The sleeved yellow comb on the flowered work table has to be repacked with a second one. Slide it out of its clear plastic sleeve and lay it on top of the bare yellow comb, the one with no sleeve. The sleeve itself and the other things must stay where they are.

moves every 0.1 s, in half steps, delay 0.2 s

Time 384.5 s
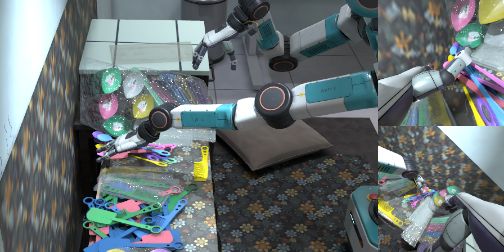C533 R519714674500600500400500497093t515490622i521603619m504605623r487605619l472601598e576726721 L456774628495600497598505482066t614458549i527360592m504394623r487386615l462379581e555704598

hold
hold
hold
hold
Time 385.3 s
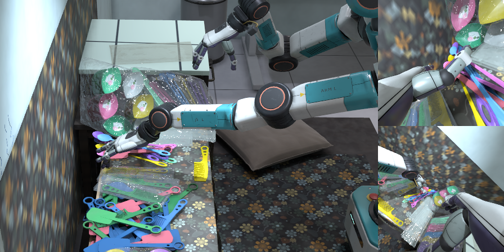C533 R519714674500600500400500497093t515490622i521603619m504605623r487605619l472601598e576726721 L456774628495600497598505482066t614458549i527360592m504394623r487386615l462379581e555704598

hold
hold
hold
hold
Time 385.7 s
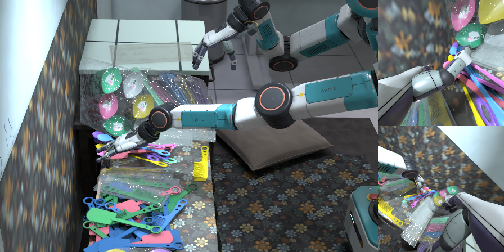C533 R519714674500600500400500497093t515490622i521603619m504605623r487605619l472601598e576726721 L456774628495600497598505482066t614458549i527360592m504394623r487386615l462379581e555704598

hold
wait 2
L492510502
hold
hold
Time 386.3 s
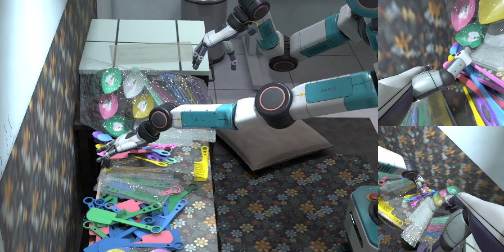C533 R519714674500600500400500497093t515490622i521603619m504605623r487605619l472601598e576726721 L456774628495600497598505482066t614458549i527360592m504394623r487386615l462379581e555704598

hold
hold
hold
hold
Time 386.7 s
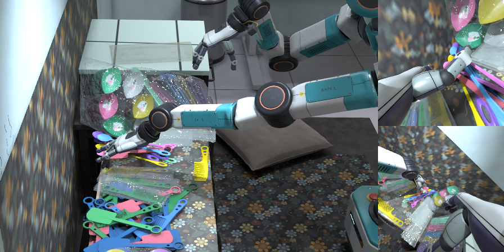C533 R519714674500600500400500497093t515490622i521603619m504605623r487605619l472601598e576726721 L456774628494600497598505482065t614458549i527360592m504394623r487386615l462379581e555704599

hold
Lr501511504
hold
Lr501510503
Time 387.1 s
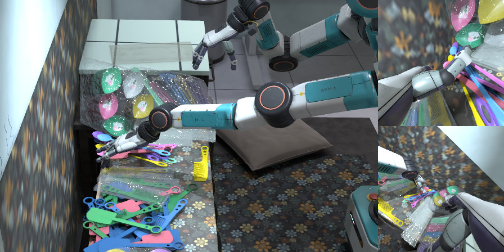C533 R519714674500600500400500497093t515490622i521603619m504605623r487605619l472601598e576726721 L456774628494600497598505482065t614458549i527360592m504394623r487386615l462379581e555704599

Lr500506501
Lr500506501
Lr500506500
Lr500506500
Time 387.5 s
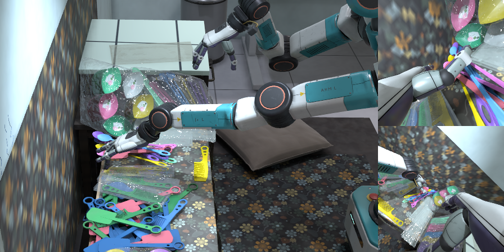C533 R519714674500600500400500497093t515490622i521603619m504605623r487605619l472601598e576726721 L456774628494600497598505482065t614458549i527360592m504394623r487397619l462379581e555704599

Lr500507500
Lr500508500
Lr500508500
Lr500506501
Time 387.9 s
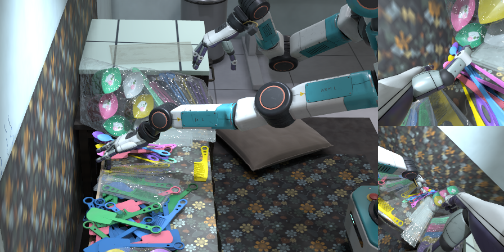C533 R519714674500600500400500497093t515490622i521603619m504605623r487605619l472601598e576726721 L456774628494600497598505482065t614458549i527360592m504395623r488404619l462379581e555704599

Lr500501502
hold
Lr500496501
Lr500492499
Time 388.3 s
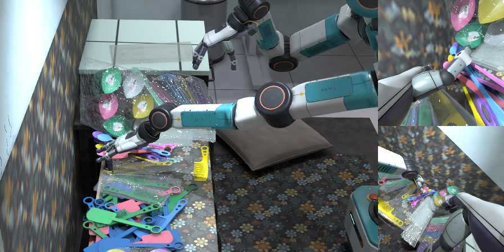C533 R519714674500600500400500497093t515490622i521603619m504605623r487605619l472601598e576726721 L456774628495600497598505482065t614458549i527360592m504395623r487410619l462379581e555704599

Lr500490498
Lm501500500r500497499
Lr500502500
Lm501501500r500505500
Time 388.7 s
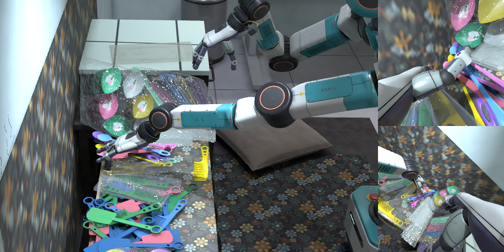C533 R519714674500600500400500497093t515490622i521603619m504605623r487605619l472601598e576726721 L456774628495600497598505482065t614458549i527360592m504395623r487401620l462379581e555704599

Ri499500500m500497500
Ri498500500m500484501r500487503l500496502 Lm501502500
Ri496500500m500453490r500461499l501477507
Ri495500500m501443474r502436478l506450499 Lm500502501
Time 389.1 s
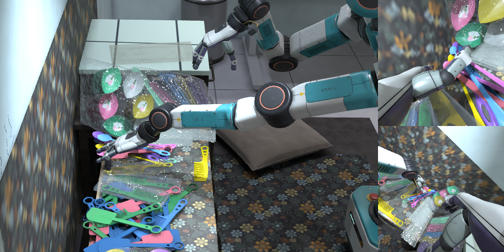C533 R519714674500600500400500497093t515490622i521603619m504604623r487605619l472601598e576726721 L456774628495600497598505482065t614458549i527360592m504394623r487404619l462379581e555704599

Rm503452465r503444462l509442479
Rr503467462l508456468 Lm499502501
Rr501488477l505480475
Rm500497495r501497491l502495490 Lm499501501
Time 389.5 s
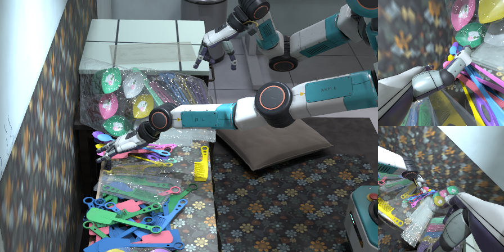C533 R519714674500600500400500497073t515490622i517603619m505552608r489552611l475565604e576726721 L456774628495600497598505482065t614458549i527360592m504395623r487404619l462379581e555704599

R498506498r501499496l502499498 Lm499500500
R489528478502492498500l502499497e500492512 L492508500
R480558453501484496500e501482524
R476572444501480496500e500492510 Lm500500499
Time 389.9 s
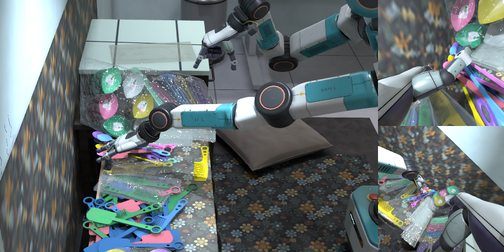C533 R519714673500600500400500497065t515490622i515603619m506536587r491532580l480533575e577726721 L456774628495600497598505482065t614458549i527360592m504395624r487404619l462379581e555704599

R476576442501478496500l501500498e500510488 Lm501499499
R476576440501478494500
R474574442501476494500 Lm502500500
R475570444501476496500l501500499
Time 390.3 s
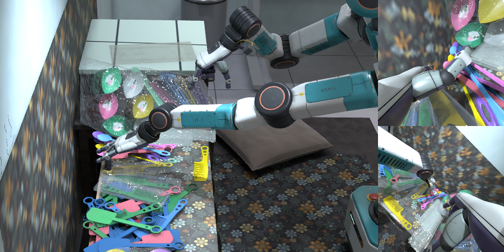C533 R515728662503600502402504483065t515490622i515603619m506536587r492532579l481532572e576725722 L456774628495600497598505482065t614458549i527360592m504395622r487404619l462379581e555704599

R475568448501478496500 Lm501501501
R476566450501478496500 Lm499501501
R476564454501476496500e497516464 Lm498501502
R477560458501478496500 Lm497502501
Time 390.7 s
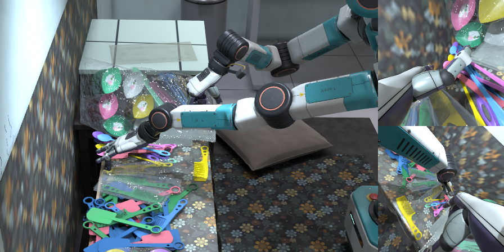C533 R510743650508600505406509466065t515490622i515603619m506536587r492532579l482532571e575729714 L456774628495600497598505482065t614458549i527360592m505395622r487404619l462379581e555704599

R480556461501480496500 Lm497501501
R481550465501480496500 Lm498501500
R481546467501480496500 Lm499501499
R480542471502482498500 Lm501500498
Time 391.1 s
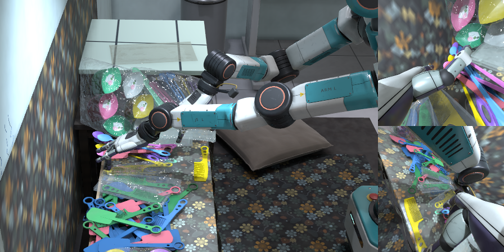C533 R505755641511599508414513451065t515490622i515603619m506536587r492532579l482532571e573731706 L456774628495600497598505482065t614458549i527360592m503395624r487404619l462379581e555704599

R483538475500484498500 Lm503498497
R486534480499486496500 Lm504499498
R489530484502486498500 Lm503500500
R492528489 Lm500501501
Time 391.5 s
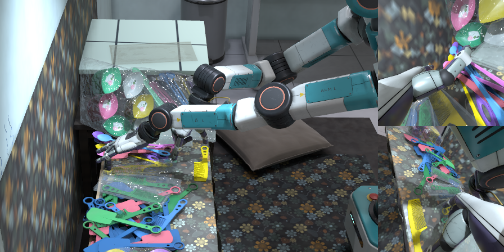C533 R502763635512599510421516441065t515490622i515603619m506536587r492532579l482532571e571731700 L456774628495600497598505482065t614458549i527360592m503395622r487404619l462379581e555704599

R495528495500498500500 Lm498501502
R498524500
R498516500
R497510495 Lm498500501
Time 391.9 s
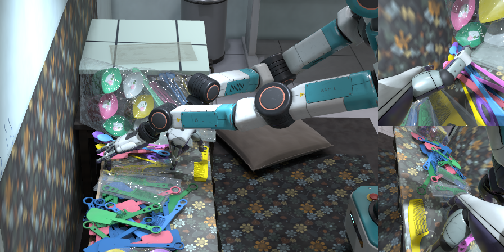C533 R500769632513598512426517435065t515490622i515603619m506536587r492532579l482532571e570731697 L456774628495600497598504482065t614458549i527360592m506394622r487404619l462379581e555704599

R497506484
R496504478 Lm498501501
R496504478 Lm500501500
R495504487 Lm501501499
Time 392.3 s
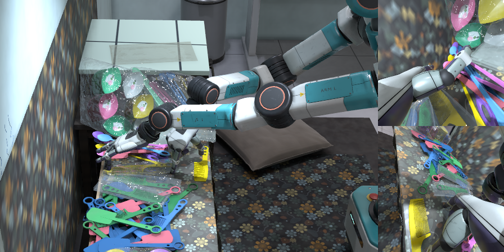C533 R500772630513598512426517435065t515490622i515603619m506536587r492532579l482532571e570731696 L456774628495600497598505482065t614458549i527360592m503395623r487404619l462379581e555704599

R497504495 Lm502501499
Lm502501498
Lm502501499
Lm501501500
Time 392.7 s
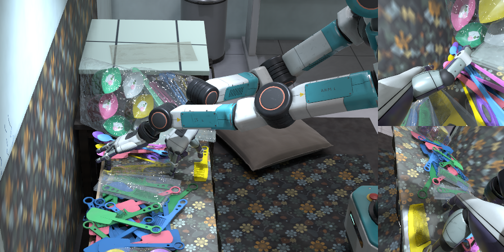C533 R499772627513598512426517435065t515490622i515603619m506536587r492532579l482532571e569731693 L456774628495600497598505482065t614458549i527360592m504395623r487404619l462379581e555704599

Lm499500501
hold
R498508500 Lm498499502
Lm497499502
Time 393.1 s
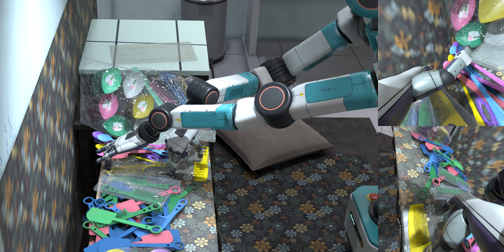C533 R499772627513598512426517435065t515490622i515603619m506536587r492532579l482532571e569731693 L456774628495600497598504482065t614458549i527360592m505396622r487404619l462379581e555704599

hold
Lm498499500
Lm500500499
R498502502 Lm502499498
R499494504 Lm503498497
R500490510 Lm504499497
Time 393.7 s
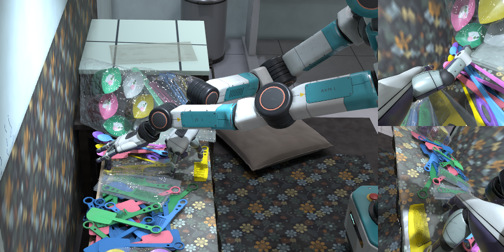C533 R499772627513599512426517435065t515490622i515603619m506536587r492532579l482532571e569731693 L456774628495600497598505482066t614458549i527360592m502394624r487404619l462379581e555704599

R500490522 Lm503501498
R501498526 Lm500502501
R501512516 Lm498502502
R499518506
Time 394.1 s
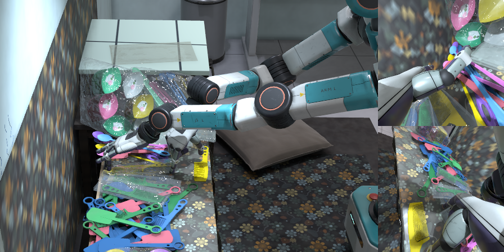C533 R500770629513599512426517435065t515490622i515603619m506536587r492532579l482532571e569731696 L456774628495600497598505482066t614458549i527360592m506393621r487404619l462379581e555704599

R498518502
R498514498 Lm499500501
R497510496 Lm498500501
R498510492 Lm499500501
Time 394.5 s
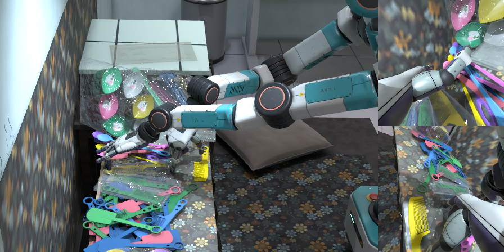C533 R500772632513598512426517435065t515490622i515603619m506536587r492532579l482532571e570731697 L456774628495600497598504482065t614458549i527360592m505395622r487404619l462379581e555704599

R499510486
R498510482i501501500 Lm501500500
R498510480 Lm501501499
R498510482i502501500 Lm502501499
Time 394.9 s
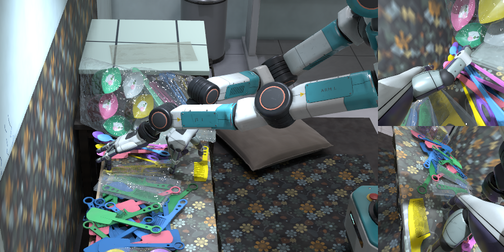C533 R500772631512599511426516435065t515490622i515603619m506536587r492532579l482532571e570731696 L456774628495600497598505482065t614458549i527360592m503395623r487404619l462379581e555704599

hold
hold
Lm499500500
Lm498500501
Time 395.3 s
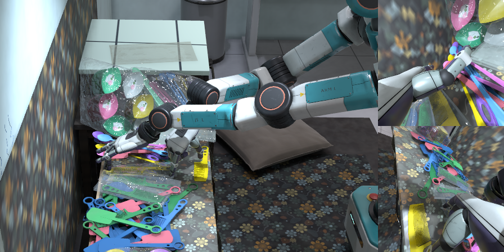C533 R499772627512599511426516435065t515490622i515604618m506536587r492532579l482532571e570731693 L456774628495600497598505482065t614458549i527360592m505395622r487404619l462379581e555704599

L490504502m497499502
L490498502m497500502
L491494504500494498500m498499501e495494483
Ri502499500 L491496508501482496500m501500499e495478517
L492498510499478496500e499470545
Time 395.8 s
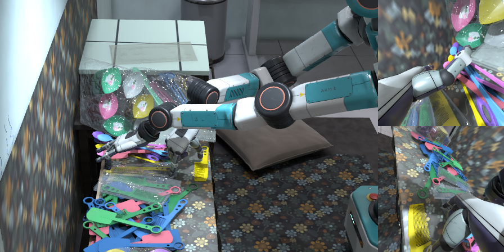C533 R499772627512599511426516435065t515490622i515604618m506536587r492532579l482532571e570731693 L456773628495600497598505482065t614458549i527360592m502395624r487404619l462379581e555704598

L493502507499486496500e500480531
Ri501499501 L490504502e500492508
Lm501500500e500496500
R500508500 L491506504e500496500
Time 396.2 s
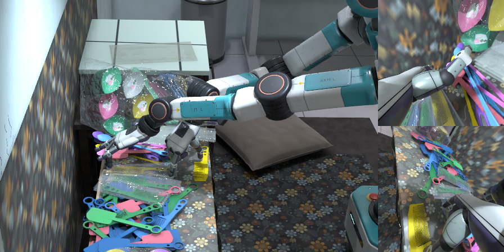C533 R499772627512599511426516435065t515490622i516604618m506536587r492532579l482532571e570731693 L457771629498600497600502494065t614458549i527360592m503395623r487404619l462379581e555700604

Ri500499500 Le500496500
hold
Ri500498500
Lr501502502
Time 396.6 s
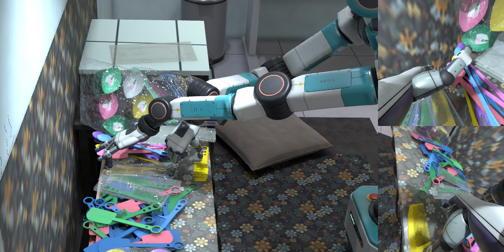C533 R499772627512599511426516435065t515490622i516604618m506536587r492532579l482532571e569731693 L457771629498600497600502494065t614458549i527360592m504395623r487404619l462379581e555700604

hold
Lr500500502
Ri500496501 Lr500496500
Ri500495502 Lr500494500
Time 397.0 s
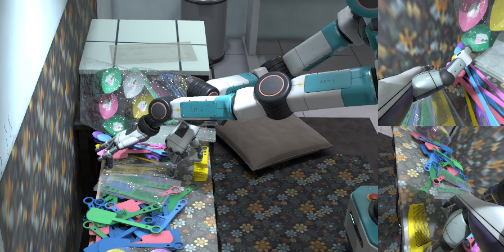C533 R499772627512599511426516435065t515490622i516604618m506536587r492532579l482532571e569731693 L457771629498600497600502494065t614458549i527360592m504395623r488405620l462379581e555700604

Ri500493502 Lr500493499
Ri500492502 Lr500493499
Ri500491502
Ri500492502
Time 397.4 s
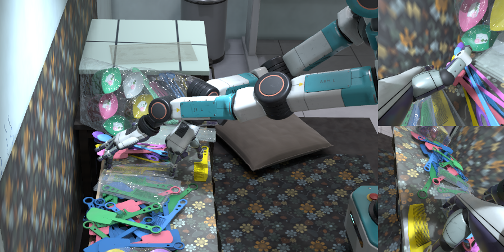C533 R499772627512599511426516435064t515490622i516602619m506536587r492532579l482532571e569731693 L457771629498600497600502494065t614458549i527360592m504395623r488400621l462379581e555700604

Ri501492502
Ri501492502
hold
hold
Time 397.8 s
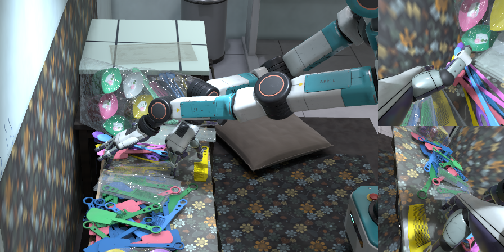C533 R499772627512599511426516434061t515490622i515596620m506536587r492532579l482532571e569731693 L457771629498600497600502494065t614458549i527360592m504395623r488395620l462379581e555700604

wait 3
Ri501496501
Ri501497501
hold
hold
Ri500498500
Ri500499500
Ri500500499
hold
Ri500501500
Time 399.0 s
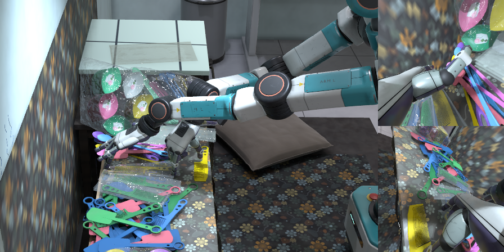C533 R499772627512599511426516435060t515490622i516594621m506536587r492532579l482532571e569731693 L457771629498600497600502494065t614458549i527360592m504395623r488395620l462379581e555700604

Ri500500501
Ri500499501
hold
Ri501500499
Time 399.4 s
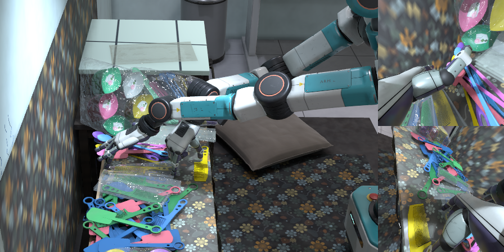C533 R499772627512599511426516434060t515490622i516594621m506536587r492532579l482532571e569731693 L457771629498600497600502494065t614458549i527360592m504395623r488395620l462379581e555700604

Ri501502499
hold
hold
hold
Ri500501500
hold
Ri501500500
Ri501500500
Ri500499500
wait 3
Ri500498501
hold
Ri500497501
hold
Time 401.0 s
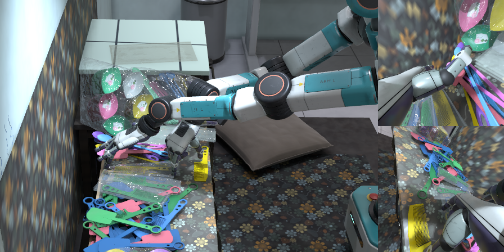C533 R499772627512599511426516434060t515490622i516594620m506536587r492532579l482532571e569731693 L457771629498600497600502494065t614458549i527360592m504395623r488395620l462379581e555700604

Ri500498500
hold
Ri500499500
hold
Ri501499500
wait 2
Ri500498501
hold
Ri500497501
hold
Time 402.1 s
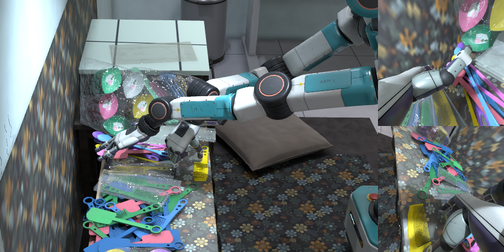C533 R499772627512599511426516435060t515490622i516594621m506536587r492532579l482532571e569731693 L457771629498600497600502494065t614458549i527360592m504395623r488395620l462379581e555700604

Ri501498500
hold
Ri501499500
hold
hold
hold
Ri500498501
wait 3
Ri500499500
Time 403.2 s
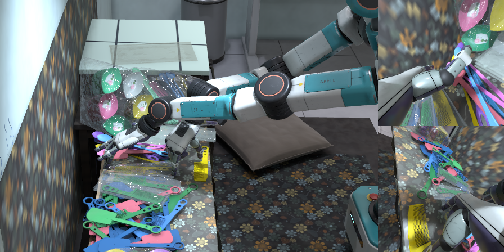C533 R499772627512599511426516435060t515490622i516594621m506536587r492532579l482532571e569731693 L457771629498600497600502494065t614458549i527360592m504395623r488395620l462379581e555700604

Ri500500499
Ri500501499
hold
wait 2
Ri501499501
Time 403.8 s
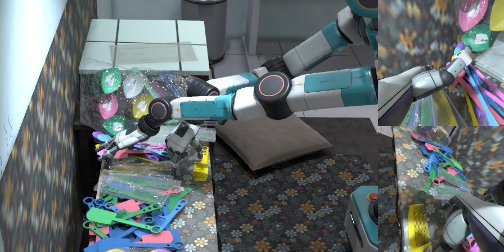C533 R499772627512599511426516434061t515490622i516595620m506536587r492532579l482532571e569731693 L457771629498600497600502494065t614458549i527360592m504395623r488395620l462379581e555700604

hold
Ri501498501
hold
hold
Ri500499500
hold
Ri501500500
Ri501500500
Ri501500500
Ri500500499
Ri499500500
Ri500499500
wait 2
Ri500498501
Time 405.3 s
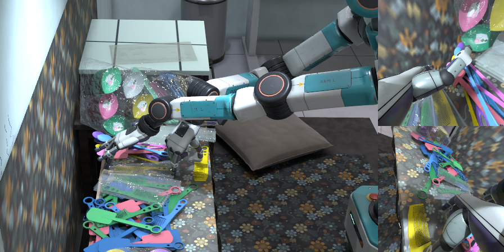C533 R499772627512599511426516434061t515490622i516595620m506536587r492532579l482532571e569731693 L457771629498600497600502494065t614458549i527360592m504395623r488395620l462379581e555700604

hold
Ri500497501
hold
hold
hold
Ri501499500
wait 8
Ri500498501
hold
hold
hold
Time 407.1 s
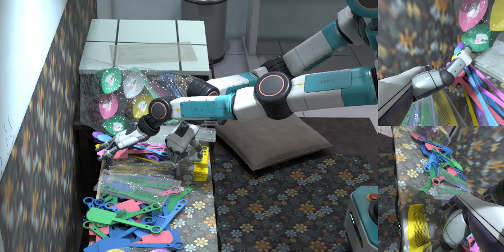C533 R499772627512599511426516435060t515490622i516594621m506536587r492532579l482532571e569731693 L457771629498600497600502494065t614458549i527360592m504395623r488395620l462379581e555700604

Ri500499500
Ri500501499
hold
Ri500502499
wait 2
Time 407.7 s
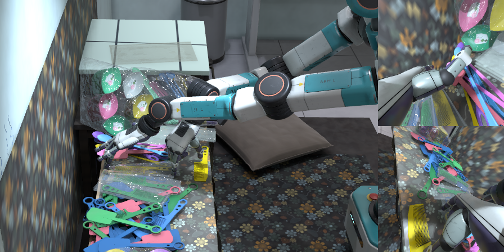C533 R499772627512599511426516434060t515490622i516594620m506536587r492532579l482532571e569731693 L457771629498600497600502494065t614458549i527360592m504395623r488395620l462379581e555700604

Ri500501500
Ri501500500
Ri500499501
Ri501499501
Ri500498501
hold
Ri500499500
Ri501500500
Ri500501499
hold
Ri500502499
hold
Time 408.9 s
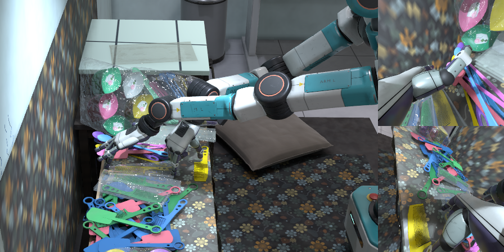C533 R499772627512599511426516434060t515490622i516594621m506536587r492532579l482532571e569731693 L457771629498600497600502494065t614458549i527360592m504395623r488395620l462379581e555700604

Ri501501500
Ri501500500
Ri501499501
hold
Ri500498501
hold
hold
hold
hold
Ri500499500
Ri501500500
hold
hold
Ri500501500
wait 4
Ri500502499
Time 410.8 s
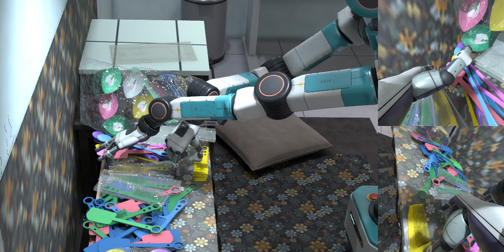C533 R499772627512599511426516434060t515490622i516594621m506536587r492532579l482532571e569731693 L457771629498600497600502494065t614458549i527360592m504395623r488395620l462379581e555700604

hold
Ri500503499
hold
Ri500502500
hold
Ri500501500
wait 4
Ri501502499
hold
hold
hold
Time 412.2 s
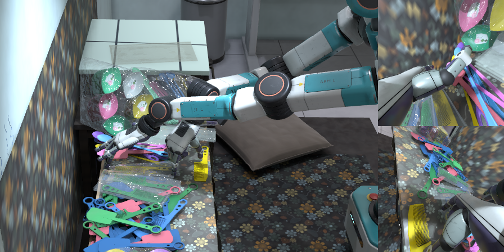C533 R499772627512599511426516434061t515490622i516595620m506536587r492532579l482532571e569731693 L457771629498600497600502494065t614458549i527360592m504395623r488395620l462379581e555700604

Ri500501500
Ri500500501
R500506500i500499501 L488506502500502500500
R500498500i500498501 L492504502500506500500
R495490503 L500506502500506500500
R481490508i500504499 L506512501e496516440
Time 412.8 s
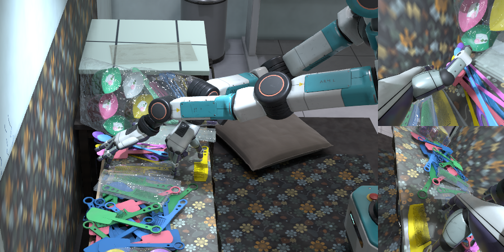C533 R499772627512599511426517435061t515490622i516595621m506536587r492532579l482532571e569731693 L456771629498600497600502493065t614458549i527360592m504395623r488395620l462379581e555700604

R478500511i500508498 L505512505e496504462
R487510505i500509498 L500514502e498500480
R494514501 L496512501e498498490
R498512500
